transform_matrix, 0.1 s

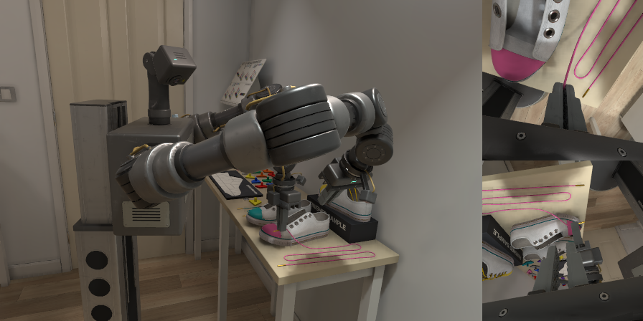R 500 -192 227, -22 54 -81, -93 -37 0, 12. L 419 -68 88, 1 -6 -100, 42 -91 6, 2. Base. Camera 228 -906 507, 7 97 -25, 100 -6 4
right matrix: 0.301 -0.928 -0.220 0.500 -0.755 -0.373 0.539 -0.192 -0.582 0.004 -0.813 0.227; gripper: 0.012
left matrix: 0.907 0.421 0.012 0.419 0.421 -0.905 -0.058 -0.068 -0.013 0.057 -0.998 0.088; gripper: 0.002
base: 0.000 0.000 0.000

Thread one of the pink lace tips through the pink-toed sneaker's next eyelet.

right matrix: 0.339 -0.906 -0.254 0.498 -0.731 -0.423 0.535 -0.172 -0.592 0.004 -0.806 0.214
left matrix: 0.687 0.725 0.045 0.426 0.719 -0.669 -0.190 -0.054 -0.107 0.163 -0.981 0.157; gripper: 0.000
